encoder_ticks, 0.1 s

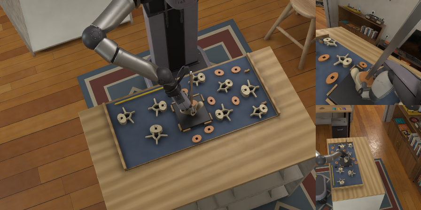R joints 92 63 62 115 57 32 -102, 475 -115 888, -12 42 -90, 99 2 -12, 15, tips 15 20 91, 14 57 91, 5 38 53, -9 36 47. Torso joints 808. Base. Camera 1181 -386 2475, -43 8 -90, 33 94 -7
3094,2767,2754,3353,2695,2410,883,15,15,20,91,14,57,91,5,38,53,-9,36,47,808,0,0,2048

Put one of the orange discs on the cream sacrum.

3095,2764,2754,3350,2698,2409,881,0,15,25,89,15,52,90,5,38,52,-9,36,47,808,0,0,2048
